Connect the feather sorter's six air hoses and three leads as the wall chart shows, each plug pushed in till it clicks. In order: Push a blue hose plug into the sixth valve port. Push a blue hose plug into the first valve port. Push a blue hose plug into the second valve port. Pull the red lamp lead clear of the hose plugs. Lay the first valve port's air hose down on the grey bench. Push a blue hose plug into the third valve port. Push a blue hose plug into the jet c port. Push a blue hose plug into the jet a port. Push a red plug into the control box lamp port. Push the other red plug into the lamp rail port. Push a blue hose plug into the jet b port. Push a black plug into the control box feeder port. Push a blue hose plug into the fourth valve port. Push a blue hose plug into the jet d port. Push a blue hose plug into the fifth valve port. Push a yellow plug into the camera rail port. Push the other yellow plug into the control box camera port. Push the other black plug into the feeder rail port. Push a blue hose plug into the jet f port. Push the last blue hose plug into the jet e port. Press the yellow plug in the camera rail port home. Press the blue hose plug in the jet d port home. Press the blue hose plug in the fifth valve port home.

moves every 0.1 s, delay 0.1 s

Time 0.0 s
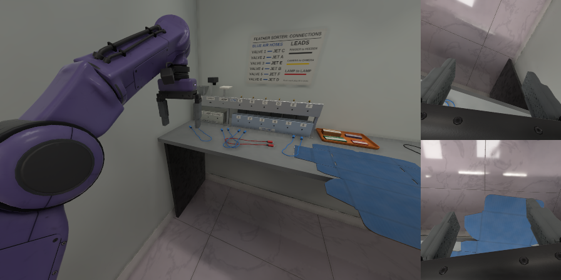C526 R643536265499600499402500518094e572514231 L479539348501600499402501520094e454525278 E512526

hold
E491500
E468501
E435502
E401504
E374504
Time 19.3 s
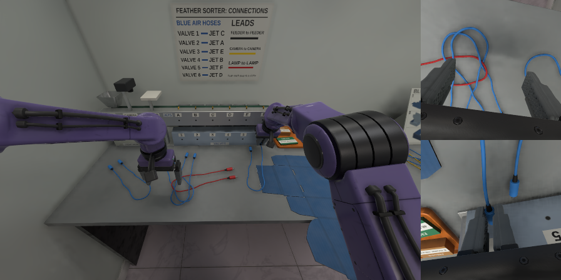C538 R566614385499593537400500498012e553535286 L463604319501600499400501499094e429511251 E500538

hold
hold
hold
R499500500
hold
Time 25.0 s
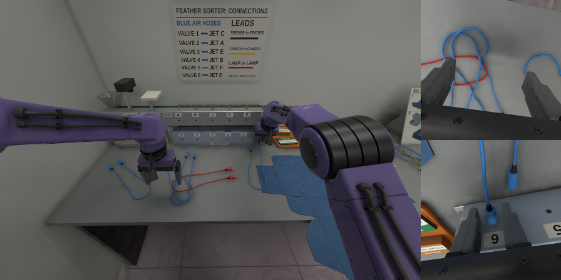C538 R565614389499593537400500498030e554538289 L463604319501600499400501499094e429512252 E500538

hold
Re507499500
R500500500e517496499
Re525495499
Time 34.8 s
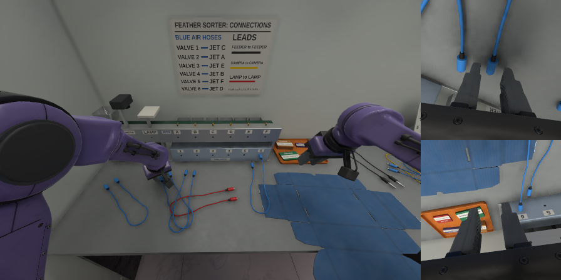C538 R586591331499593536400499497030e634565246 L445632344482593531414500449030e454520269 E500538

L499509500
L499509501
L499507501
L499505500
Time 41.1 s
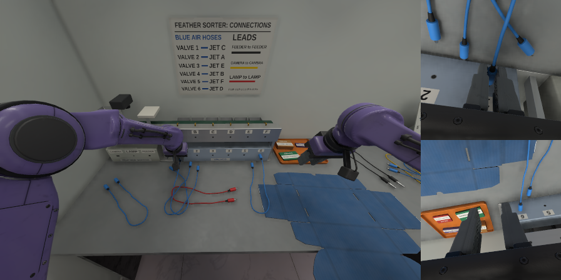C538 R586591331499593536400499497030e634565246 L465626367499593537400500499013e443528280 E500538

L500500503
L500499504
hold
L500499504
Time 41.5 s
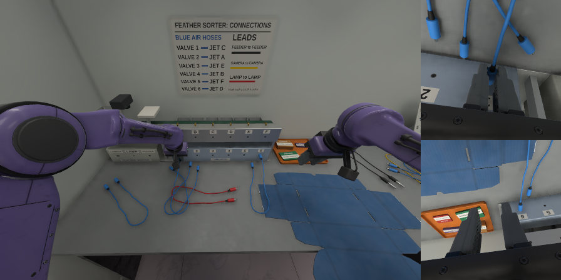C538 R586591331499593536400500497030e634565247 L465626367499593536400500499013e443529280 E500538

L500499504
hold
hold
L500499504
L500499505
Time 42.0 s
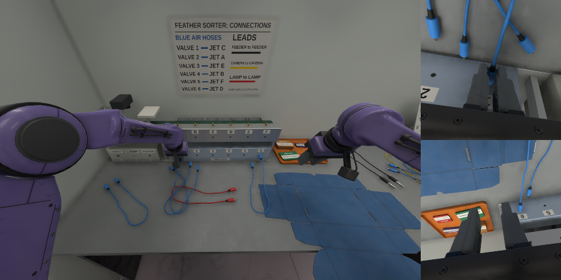C538 R586591331499593536400500497030e634565247 L465626368499593536400500499013e443529281 E500538

L500499506
L500499507
L500499508
L500499509
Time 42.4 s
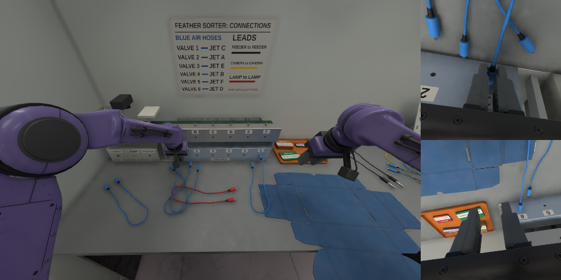C538 R586591331499593536400500497030e634565247 L465626369499593536400500499013e443530282 E500538

L500499509
L500500508
hold
hold
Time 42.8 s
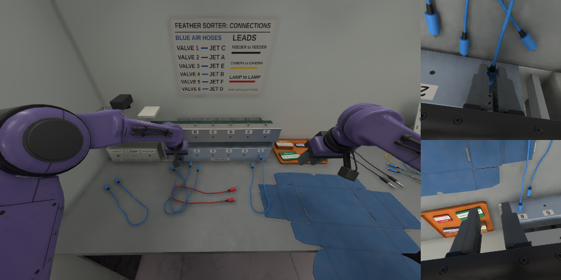C538 R586591331499593537400500497030e634565247 L465626370499594535400500499013e443531283 E500538

hold
L500500506
L500499504
L500499503
L500499501
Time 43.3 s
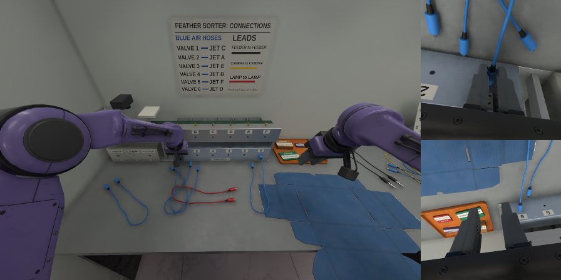C538 R586591331499593537400500497030e634565247 L465626370499593536400500499013e443531282 E500538

L500499499
L501499498
hold
L501499498
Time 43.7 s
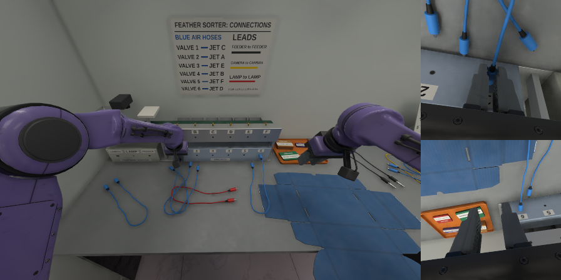C538 R586591330499593536400500497030e634565246 L465626369499593537400500499013e443530281 E500538

hold
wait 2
L501499498500500500517
hold
L500499499
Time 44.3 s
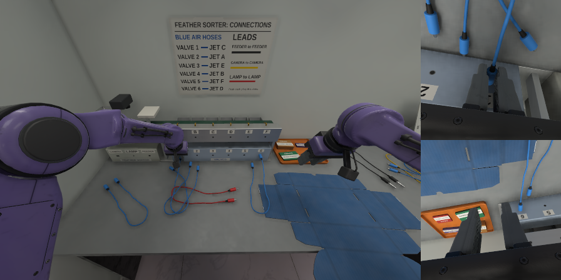C538 R586591330499593536400500497030e634565246 L465626369499593537400500499027e443529281 E500538

hold
L499500500
L499496498
L499491496
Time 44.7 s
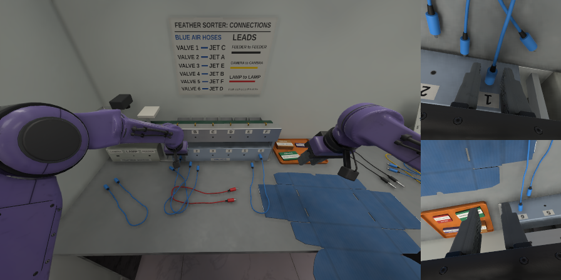C538 R586591331499593536400500497030e634565246 L465625369499593537400500499030e443529281 E500538

L499484493
L501480492e493489489
L509483489500501500500
L517491485
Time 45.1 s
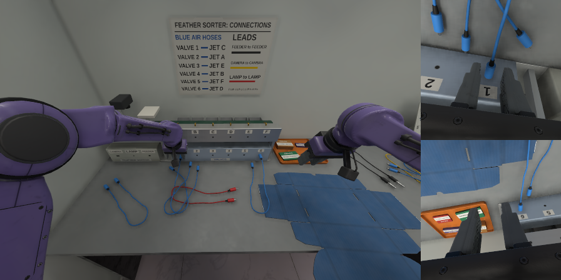C538 R586591331498593536400499497030e634565246 L464621367499593537400500499030e442526278 E500538

L525498485499502499500
L530501486499502499500
L532503489499502499500
L531506491500502500500
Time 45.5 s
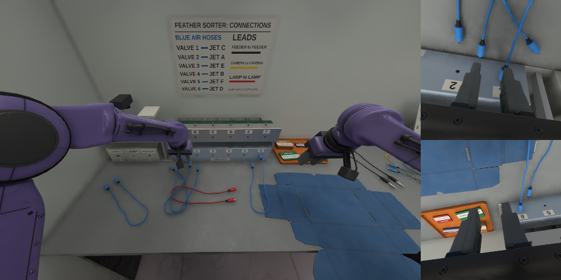C538 R586591331499593536400499497030e634565246 L472618362501593537400500501030e445524275 E500538

L527513493500502500500
L523521494500502500500
L516524496
L510522498
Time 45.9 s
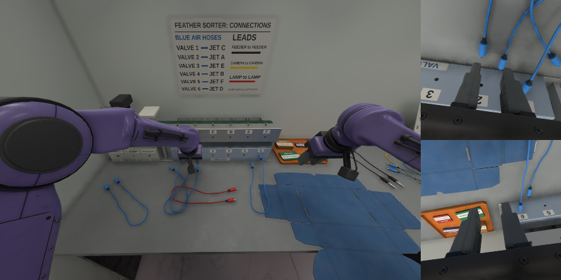C538 R586591331499593536400500497030e634565247 L483623359501593536400500503030e452525275 E500538

L505517500500501500500
L503514499
L502508500
hold
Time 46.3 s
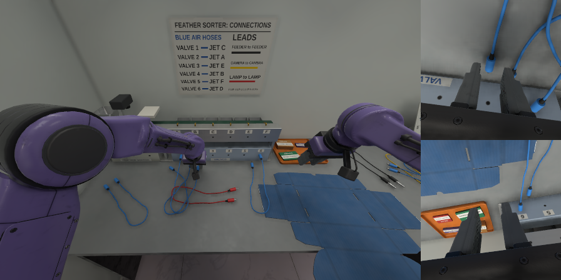C538 R586591331499593536400500497030e634565246 L486630358502593536400500504030e456528278 E500538

hold
hold
L500501500
L500503501
L499507503500499499500
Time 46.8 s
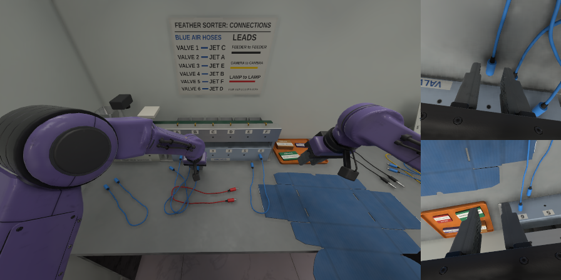C538 R586591331499593536400499497030e634565246 L486631358502593536400500504030e456529278 E500538

L499509504
L499510503500498500500
L500510503
L500508503
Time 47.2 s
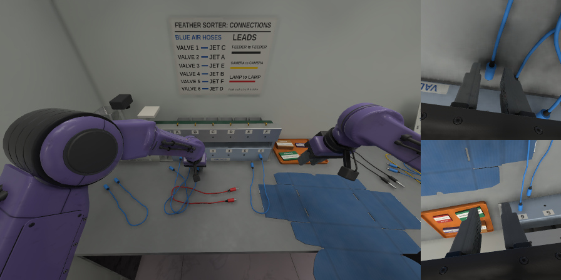C538 R586591331499593536400500497030e634565246 L486634360502593536400501503030e457531280 E500538

L500506503500499500500
L500503501
hold
hold
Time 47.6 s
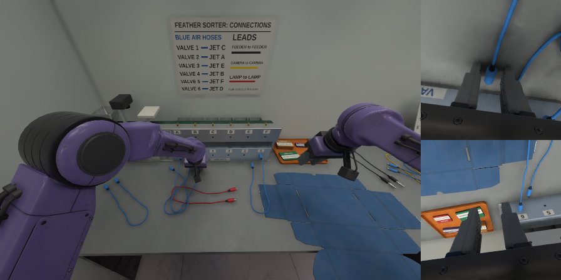C538 R586591331499593536400500497030e634565246 L486636360501593536400500502030e458533281 E500538

L500500500500500500470
L500500500
hold
hold
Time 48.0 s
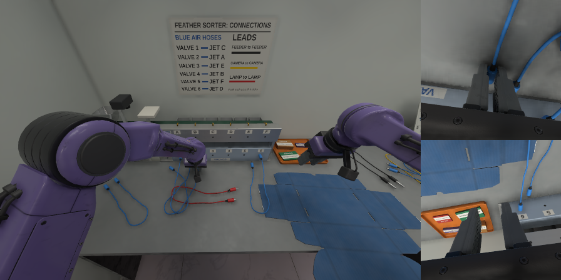C538 R586591331499593536400499497030e634565246 L486636361501593536400500502013e458533281 E500538

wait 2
L500497500501500500500
L500494500502499500500
L499489500503499500500
L499486500503498500500
L498482501
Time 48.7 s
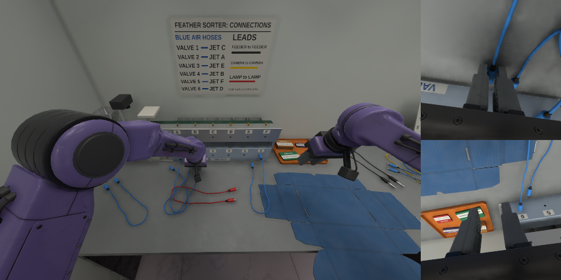C538 R586591331499593536400499497030e634565246 L486634360501592539400500501013e459531279 E500538

L498482502501499500500
L496484505
L496487508
L496492511
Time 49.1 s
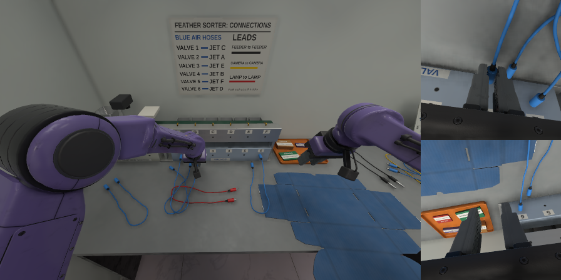C538 R586591331499593536400499497030e634565246 L485628362500592540400500500013e458528277 E500538

L498496512
L499499510
L501499509501500500500
hold
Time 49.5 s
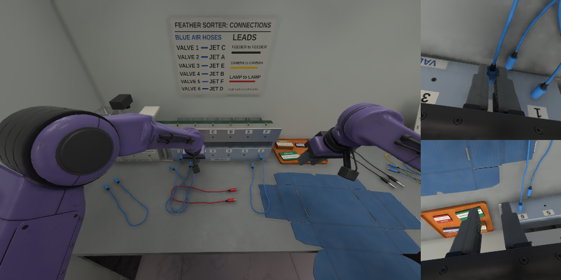C538 R586591331499593536400500497030e634565246 L484626365500592540400500499013e456530279 E500538

hold
hold
L500500501
hold
L500499502
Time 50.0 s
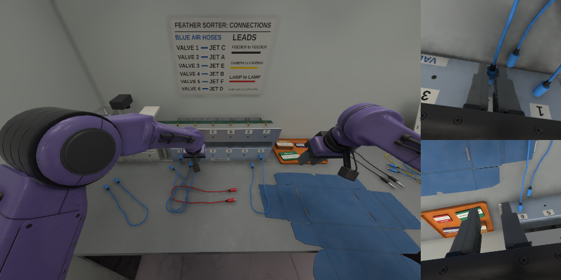C538 R586591331499593536400499497030e634565246 L484626367500591540400500500013e457530279 E500538

L500499502
hold
hold
hold
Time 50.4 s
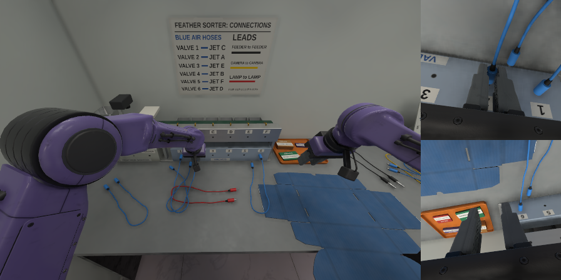C538 R586591331499593536400499497030e634565246 L484626367500592540400500499013e456531280 E500538

L500500501
L501500502
L500500503
L500500504
hold
L500499504
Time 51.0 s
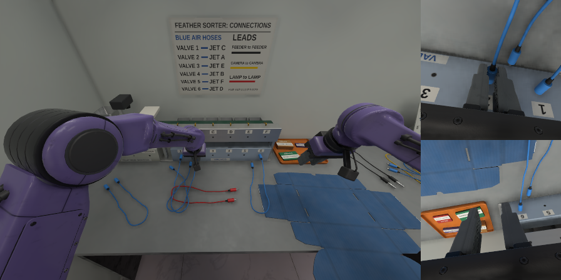C538 R586591331499593536400500497030e634565247 L485626368500592540400500499013e457531280 E500538

L500499504
L500499505
hold
hold
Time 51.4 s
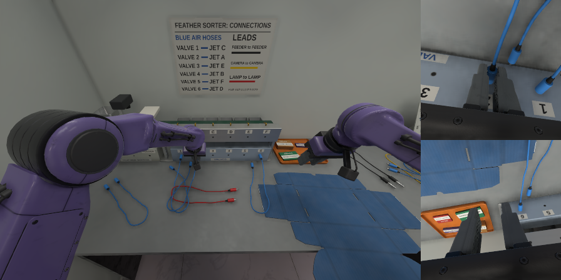C538 R586591331499593536400500497030e634565247 L485626369500592540400500499013e456532281 E500538

hold
L500500505
L500500506e496503503
L500500507
L500500508
L499500509
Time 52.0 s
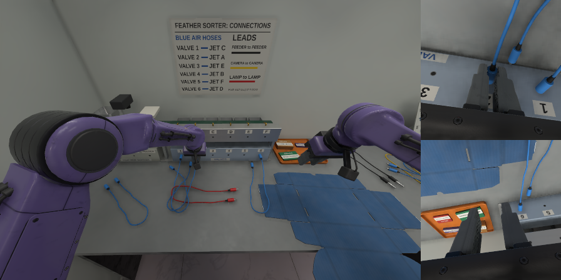C538 R586591331499593536400499497030e634565247 L485625369500592539400500499013e455532282 E500538

L499500509
L499500508
L499500509
hold
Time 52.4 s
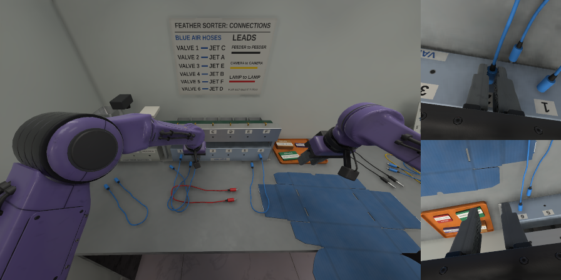C538 R586591331498593537400499497030e634565247 L484625370500592539400500500013e454533283 E500538

hold
L500500507
L500500505
L500500503
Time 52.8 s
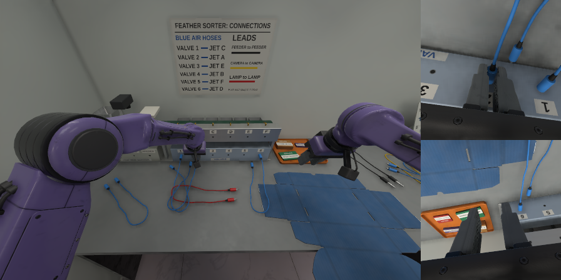C538 R586591331499593537400500497030e634565247 L484625371500592539400500500013e454533283 E500538

L500500502
L500500500
L500500498
hold
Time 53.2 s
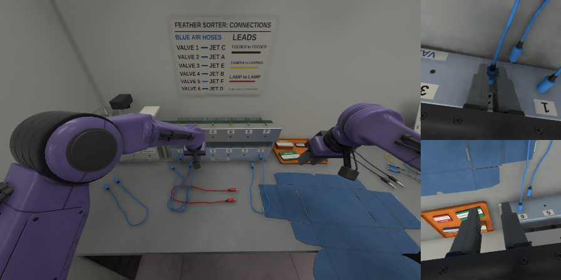C538 R586591331499593536400500497030e634565247 L485625370500592540400500499013e455532282 E500538

hold
hold
L500500499
L500500500500500500517
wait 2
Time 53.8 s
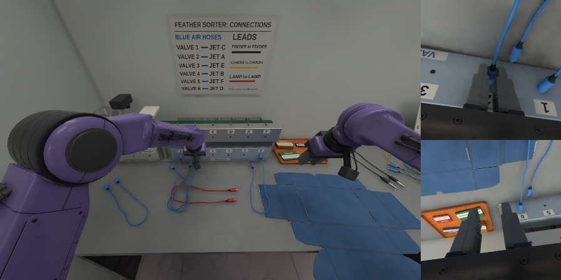C538 R586591331499593536400500497030e634565246 L485625370500591541400500499013e455532281 E500538

hold
L499499500
L500495498
L501489495
L501481491
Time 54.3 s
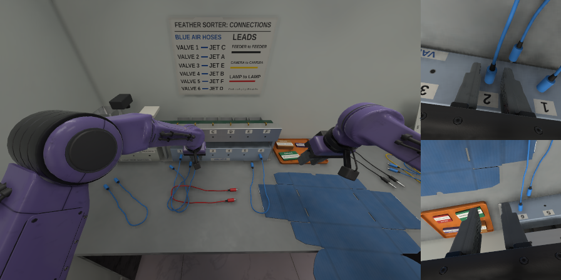C538 R586591331499593536400500497030e634565246 L484625369500591541400500499030e455532281 E500538

L499477487499500500500
L494479479494500500500
L490485471489500500500
L485490467485500500500
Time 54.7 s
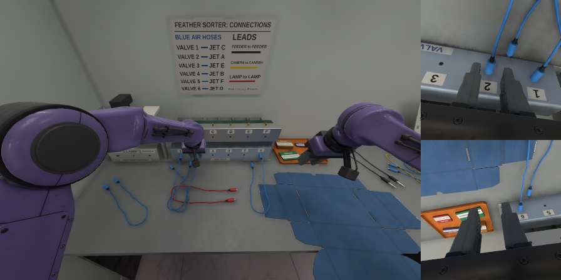C538 R586591331498593536400499497030e634565247 L484618365500592539400500499030e453527277 E500538

L483494466482500500500
L482496468481500500500
L482497470480500500500
L481499472480500500500
